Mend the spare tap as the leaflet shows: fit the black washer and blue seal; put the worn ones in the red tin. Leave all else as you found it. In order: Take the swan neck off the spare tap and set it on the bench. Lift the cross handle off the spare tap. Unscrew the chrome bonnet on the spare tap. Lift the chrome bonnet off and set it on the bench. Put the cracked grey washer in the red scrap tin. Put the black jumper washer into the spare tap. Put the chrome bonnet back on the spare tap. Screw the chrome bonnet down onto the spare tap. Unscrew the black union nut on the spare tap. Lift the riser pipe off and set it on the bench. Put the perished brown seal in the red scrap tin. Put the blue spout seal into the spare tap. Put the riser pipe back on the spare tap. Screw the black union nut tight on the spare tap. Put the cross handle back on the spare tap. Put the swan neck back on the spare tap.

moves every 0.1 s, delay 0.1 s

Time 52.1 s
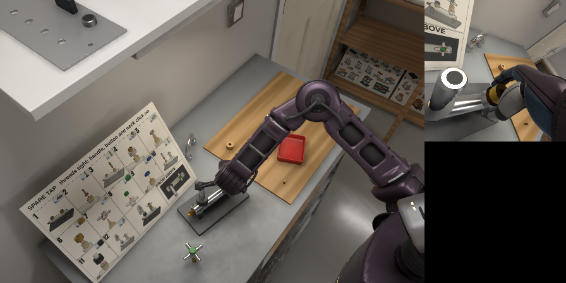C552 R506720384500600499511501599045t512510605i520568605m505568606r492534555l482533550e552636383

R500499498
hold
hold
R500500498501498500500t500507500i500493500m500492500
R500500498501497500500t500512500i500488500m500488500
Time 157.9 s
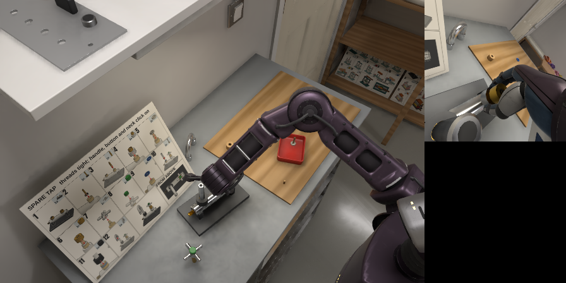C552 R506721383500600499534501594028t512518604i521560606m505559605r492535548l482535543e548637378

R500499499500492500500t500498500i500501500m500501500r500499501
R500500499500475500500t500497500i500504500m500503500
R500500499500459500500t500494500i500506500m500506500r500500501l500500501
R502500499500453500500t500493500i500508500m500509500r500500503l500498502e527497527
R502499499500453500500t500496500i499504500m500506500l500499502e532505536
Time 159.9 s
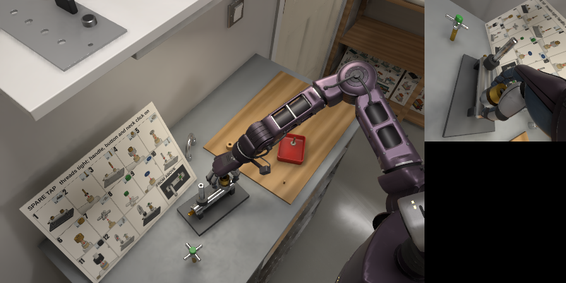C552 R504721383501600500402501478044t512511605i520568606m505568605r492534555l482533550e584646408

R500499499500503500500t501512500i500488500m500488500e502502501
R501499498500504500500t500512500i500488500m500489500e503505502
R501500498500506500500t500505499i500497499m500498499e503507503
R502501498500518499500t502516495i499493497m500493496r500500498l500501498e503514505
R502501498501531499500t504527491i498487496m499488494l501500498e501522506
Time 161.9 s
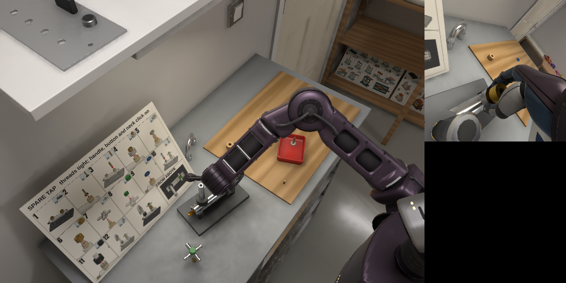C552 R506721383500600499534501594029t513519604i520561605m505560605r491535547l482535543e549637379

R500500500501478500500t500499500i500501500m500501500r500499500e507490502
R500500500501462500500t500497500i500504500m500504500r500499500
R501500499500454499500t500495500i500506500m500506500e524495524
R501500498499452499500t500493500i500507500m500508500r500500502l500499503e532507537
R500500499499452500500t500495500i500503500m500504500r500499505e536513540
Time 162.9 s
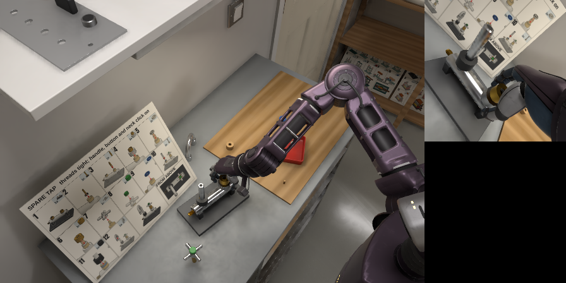C552 R505721384502600500411501546045t513510605i520568605m505568605r492534553l482533549e575645404

R499500499499458500500r500500502l501500501
R499499500499464500500
R499499499499470501500
R499499499500483501500
R500499500500494501500
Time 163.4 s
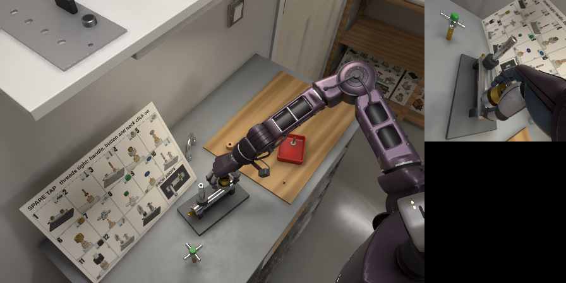C552 R504721383501600500402501481044t513511605i520568605m505568605r492533555l482533550e583646407

hold
hold
R500500499500502500500t500507500i500493500m500493500
R499500499500503500500t500512500i500488500m500488500e501505502
R500499499501504500500t500512500i500488500m500488500e503507503
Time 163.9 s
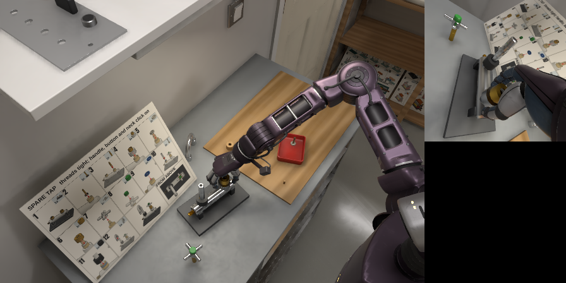C552 R504721383500600500402500480037t513514605i520564605m505564605r492533555l482533550e584646408

R501500499501506499500t500503499i500499499m500499499e503508503
R501501498500518499500t501514496i499495498m500495497r500501499l500500499e503515505
R501501499500532499500t503525492i498490497m500490495r500500497l500500498e501523506
R500499500500542501500t504527491i498487497m500486495
R499499499501549501500t503528491i498484496m499484495r500500498l501500498
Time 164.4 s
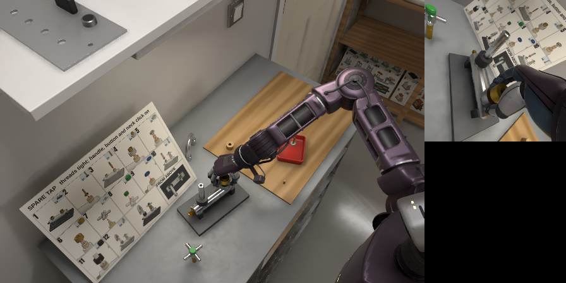C552 R505721384502600500401502515029t513519604i520561605m505562605r492534553l482533549e585653410

R499499498501554500500r500500498l501501498e463491485
R499500499500556500500t502528490r500500498e453473473
R500500499500557500500i498486496r500500498l500500498e449462462
R501499500501557499500e450461453
R501500500501557499500t504529490m500486495r500500498l500500498e453467448
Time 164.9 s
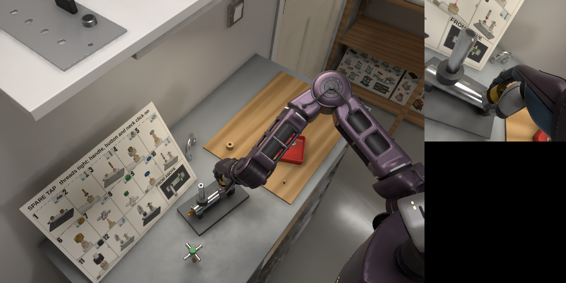C552 R505721384500600499458501591028t512519604i521559605m505560605r492534550l482533546e566646400

R501499500501558499500e459477448
R501499500501551500500e469489458
R501499499501529500500
R501499499500509500500r500501499l500501499
hold
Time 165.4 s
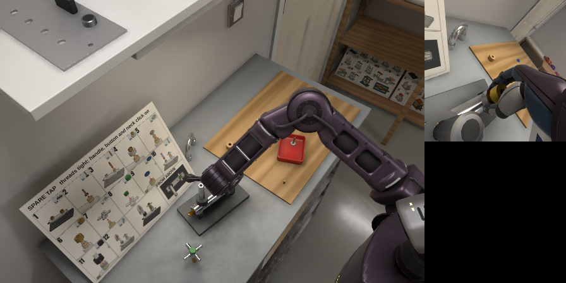C552 R505721383500600499534500594028t513518605i521559605m505560605r492534549l482534544e548637378

hold
R501499499500498500500t502520495i498491498m500491497
R501499499500494500500t500505499i500498499m500498499
R501499499500478500500t500498500i500501500m500501500e508490503
R501500500500461500500t499497500i500503500m500504500
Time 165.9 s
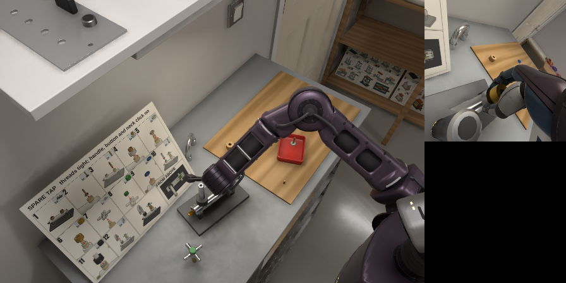C552 R506721384500600499527501596031t514517605i520560605m505561605r492534548l482535543e549637378

R501500499500454500500t499493499i500506500m500507500r500499501l500499501e525496525
R501500499500452500500t499493499i500508500m500507500r500499503e531506536
R501499499500452500500t499496500i500504500m500503500l500499505e535511539
R501500498499452500500t500499500r500500505e541523543
R500500498499452501500t500501500l500500502e545529542
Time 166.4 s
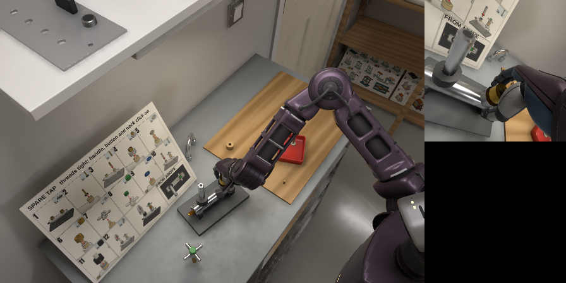C552 R505721384502600500446501584046t513509604i520568605m505568605r492533551l482533547e561636391

R500500500500452501500l500500501e544529535
R500499500500453501500m501500500r500500502l501500502e538520524
R500499499500454500500e531515517
R500500499499458500500l500500501
R500500499499464500500
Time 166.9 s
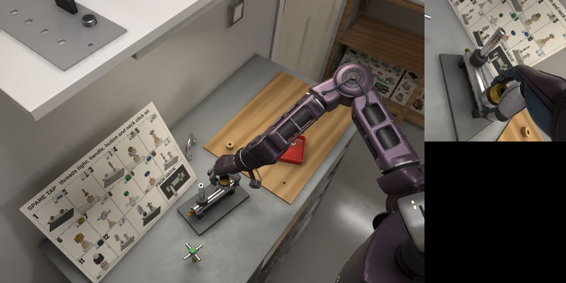C552 R505721384502600501401502514044t513510604i520567605m506568605r492533555l482533550e581647407

R499499499499470501500
R498498500500482501500
R499499500
hold
hold
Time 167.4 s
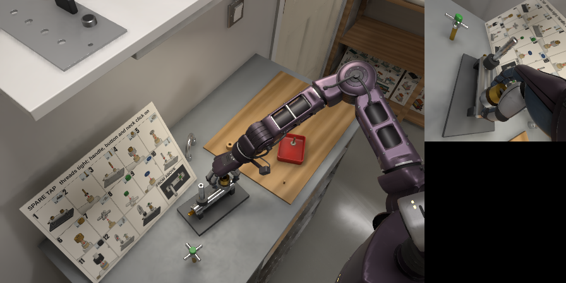C552 R504721384501600501402501479044t513510604i520567605m506568605r492533555l482533550e583646407

R500499498500501500500t500507500i499494500m500494500
R500499498500503500500t500513500i499488500m500488500
R500500499500504500500i500489500m500488500e503505502
R500500499500506500500t500501500i500501500m499500500e504510504
R502501499500518499500t501513497i499496498m499496497r500501499l501500499e504518506
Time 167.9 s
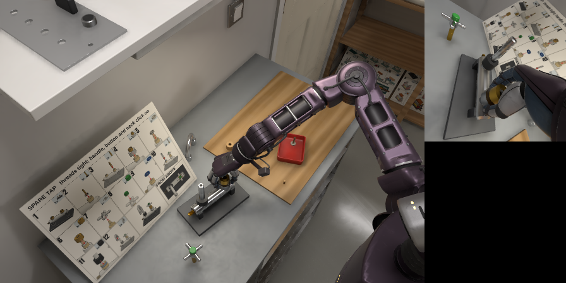C552 R504721383501600500401501484032t512516605i520560606m506561606r492533555l482533550e584648408

R502502499500532499500t503526492i498490497m499490495r500500498l501500498e501523506
R500500499501542501500t504529490i498485496m500485494r500500497
R499500499501550501500t504527491l500500498
R499500499501555500500t503528489i498482495m500483494r500500498l500500498e465497487
R499500499500556500500t503529489r500500498e455480476
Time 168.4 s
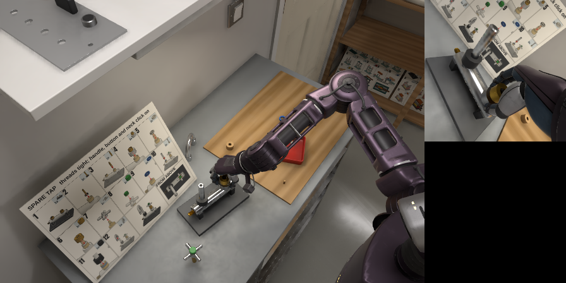C552 R505721384501600500413501549029t513519604i520561605m505561604r492533552l482533547e580655409

R500500499500557500500m499484495r499500498l500500498e450466464
R500500499501556499500e450463455
R501500499501557499500t505530489i497484496r500500498l500501498e453466448
R501499500501557499500e459476448
R500499499501551500500e468489458
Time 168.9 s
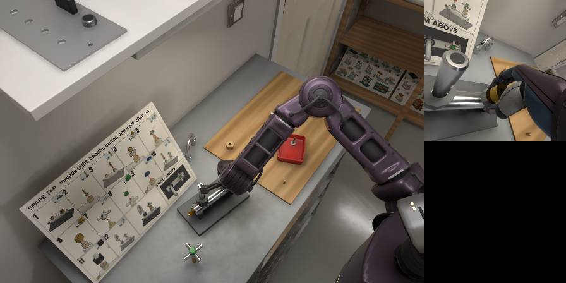C552 R506721384501600499498501600028t513519604i521560605m504560605r492533549l482534544e557640389

R500499499501529500500t503531488m500486495r500501499l500501499
hold
R501500499500501500500
hold
Rr499501499
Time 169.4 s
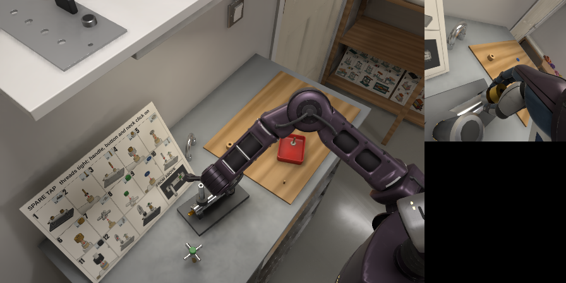C552 R506721383500600499535501594028t513519604i520560605m504560605r492534548l482535543e548637379

R501499499500499500500t502521494i498489497m501490497r500501499
R501500500500498500500t500505499i500497499m500498499r501500500
R501500500500491500500t500498500i500501500m500501500r500499501
R500500499500475500500t500497500i500504500m499504500e509490504
R500500499500460500500t500494500i500507500m500507500l500500501
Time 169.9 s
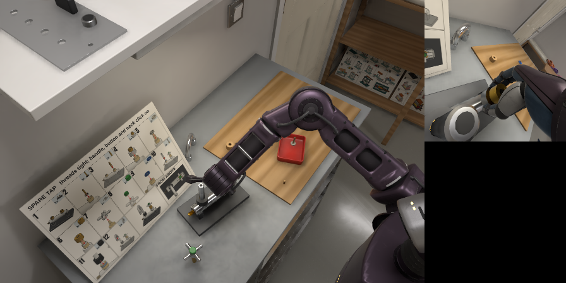C552 R506721384501600499524501597032t513516604i521561605m504561605r492534548l482535543e549637379

R501500499500453500500t499492500i500507500m501509500r500500503l500498502e526498527
R501499499500452500500t499495500i500503500m501504500r500499503l501498503e533507538
R501500500499452500500t500499500i499501500r500499503l500499502e537514540
R500500499499452501500t500501500r500500504e543526544
R500500499500453501500l500500501e545528540
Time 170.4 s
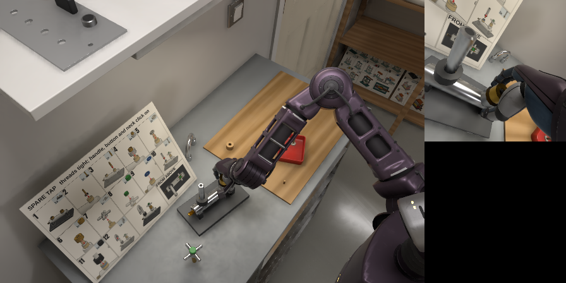C552 R505721384502600499443502582045t513510604i520568605m505568605r492533552l482533546e563637393

R500499499500453501500r500501503l500500501e542525531
R500499499500453500500l500500501e537518522
R500499499500454500500l500500501e530514515
R500500499499460500500l500500501
R500500499499465500500l500500501
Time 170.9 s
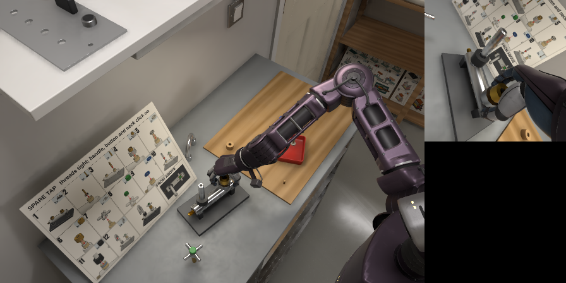C552 R505721384502600501401502511045t513510604i520568605m505568605r492534555l482533548e582648407

R499498500499472501500l501500501
R499498500500484501500l501500502
hold
R500500499500500500500
hold
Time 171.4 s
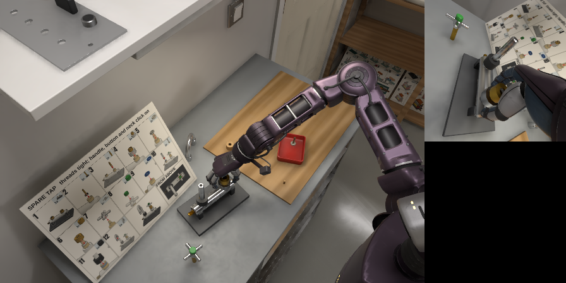C552 R504721384501600501402501478045t513510604i520568605m505568605r492534555l482533550e584647408

hold
R500500498500501500500t500510500i500491500m500490500
R500500498500503500500t500512500i500488500m500488500e502503502
R500499498500504500500t500512500i500489500m500489500e503506503
R500500499500506500500t500506498i500498499m500498498e503508503
R501501498500518499500t502519494i499493497m500493496r500500498l500500498e504514505
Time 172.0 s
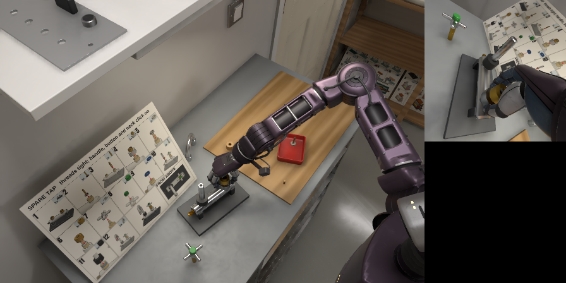C552 R504721383501600500402501482031t512517605i520561606m505561606r492534555l482533550e584648408

R501500498500532499500t504530489i498487496m500487494e501523506
R500499499501542500500i498485496m500485495r500500497
R499499499501549501500t505529489i498482495m500483494l501500498
R499499498501554501500r500500498e465493486
R499500498500556500500t504530489r500500498l500500498e454474474
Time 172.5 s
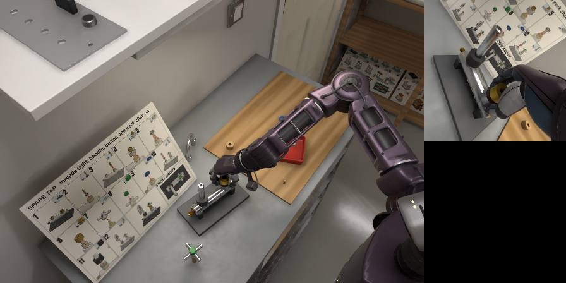C552 R505721384502600500409502540028t513519604i521561605m505560605r492534552l482533548e581656409

R500500498500557499500i497484496r500500498l500500498e448461461
R501499499501557499500e450461453
R502499500501558499500t511530488i496485496r500500498l500500498e453467448
R502499500501558499500t515530489m498483494r500500498e459478449
R502498499501551500500t517530489l500501499e468489458
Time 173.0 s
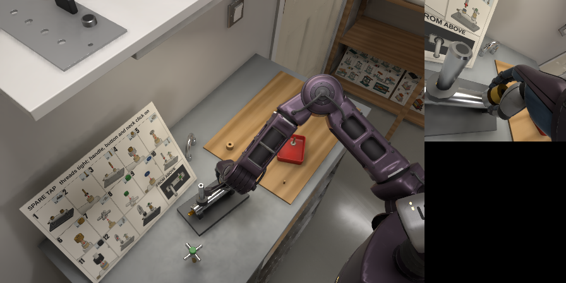C552 R505721384501600498487502599027t504520603i522558605m507561605r492534550l482533545e556639389

R500498498501530500500t520530488i496485495r500501499l500501499
hold
Rt521528488i497483494m499491496l500501499
Rt520527489r499501499
Rt514518495i498488497m500495498
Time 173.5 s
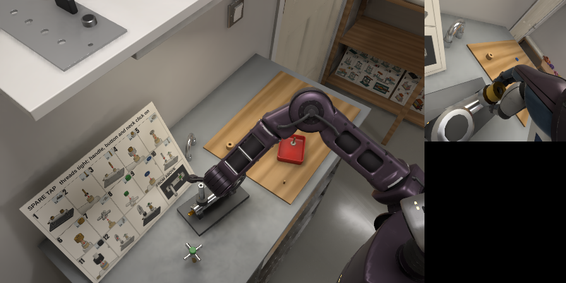C552 R508721383501600500534500594020t504524603i520559605m505554603r492535548l482535543e548637378

R494498501499498501500t503504500i500497500m501499500r500499500
R494498500499493501500t500498500i500501500m501502500r501499501l500499501
R494499500500479501500t500497500i500503500m500503500e507491502
R493499499500467501500t502493500i500506500m500506500r500500501
R495499498499461500500t508487501i500511500m501512501r499500503l500500501e518496518
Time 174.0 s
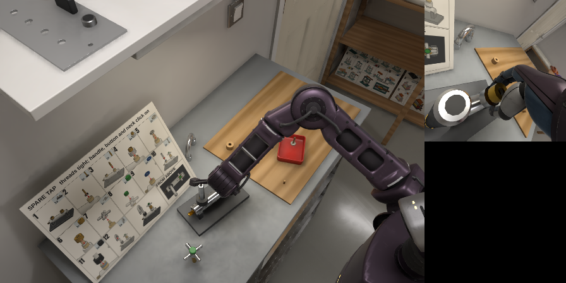C552 R506721384501600500515500599028t502519603i520562605m505559604r492534548l482534544e550635379

R497500497499465500500t511487501i500507500m501513500l501499504e520504525
R499500498500479500500t508493501i500502500m501510500
Rt503499501m500502501r500501504
Rm500498501r500500503
Rt500502500r500500503l500500501
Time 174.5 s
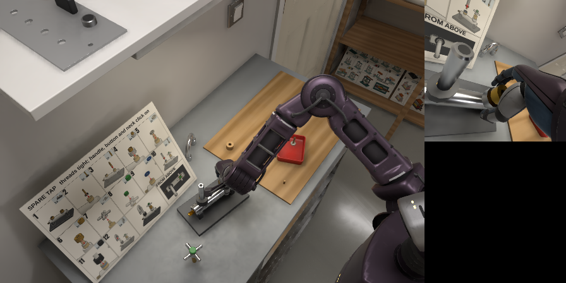C552 R505721384501600500476500597050t512508604i520569605m506572605r492534552l482533547e556635385

Rt500509500i500492500m500493500r500499503l500500503
R499501500499502500500t500512500i500488500m500488500
R499501500500504500500t500511500i500488500m500488500
R499500499500504500500t500509500i500494500m500494500
R499500499500505500500t501508498i499496499m499496498l500500499
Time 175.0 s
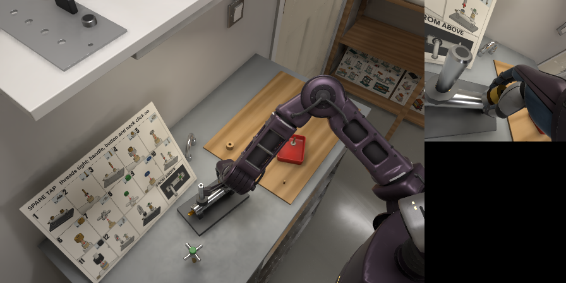C552 R505721384501600500479501598031t512517605i520559606m506561606r492533555l482533550e556635385

R499500499500511500500t503523493i498489496m499489495r500501498l500500498
R499500499500516500500t505535486i498482494m499482493r500500497
R500500499500518500500t506537484i498482494m499482492r500500498l501500498
R500500499500519500500t508538484i497481494m499480492r500500498l501501498
R500500499501519499500r500500498e489502489
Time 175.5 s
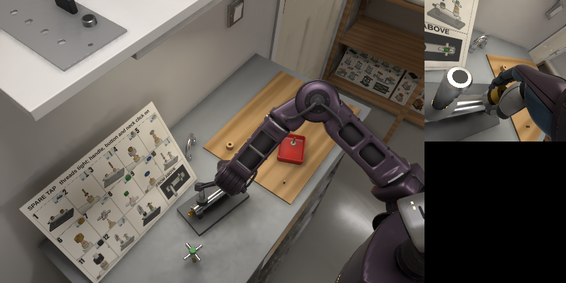C552 R505721384500600499502501600027t508519604i522557605m506561605r492534552l482533548e553636384

R500499500501519499500t511537484i496483494r500500498l500500498e489499486
R501500499500519500500t514535485i496484494r500500498l500500498
R501500499500517500500t516533487i496486495m498481493r500501498e492501490
Rt518531489i496488496m498482494r500501498l500500498
Rt520529490m497483494
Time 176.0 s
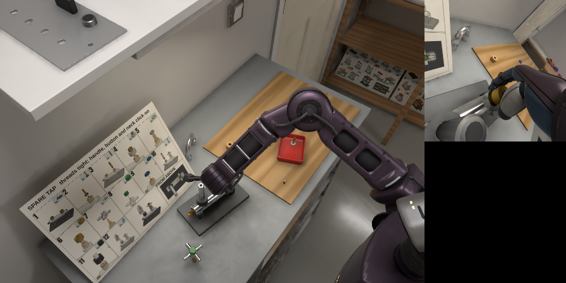C552 R504721384500600499532501595026t502519603i522555605m507561605r491536549l482534545e548637378

Rt522528491i496490497m497484494r500500498l500501498
R502500499500502500500t522526491
Rt521526492i496490497m499485495
Rt521525492
Rt512517496i498493498m500490497
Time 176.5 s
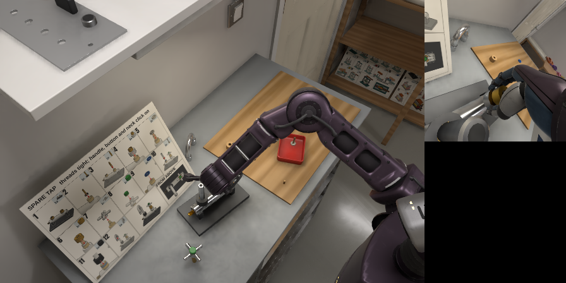C552 R504721384499600499533501595027t512519604i521555605m505561605r491536547l482535543e548637378

R503500498500500499500t492504499i500499499m500498499
R503500498500492499500t483494500i501503500m500502500
R503500498500473499500t485493499i500505500m500504500
R503501497500456499500t489491499i500508500m500506500r500500501l500500501e520492519
R502500497500448500500t498489499i500514500m500511500r500498503l501498502e529501533
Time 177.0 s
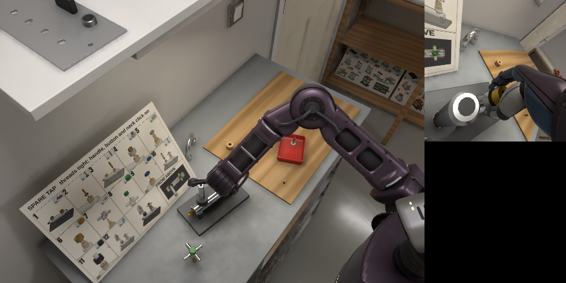C552 R505721384501600499508501600034t506515604i522559605m505564606r492536547l482535543e550635379

R500500497500453500500t504493500i499511500m500505499r500498505l500498504
R500500498500472500500t506498501i498506501m500501500r500499503l500499503e519503519
Rt505502501i498500500r500498503l500500502
Ri499499500m500499500r500499503l500501503
Rt502501500
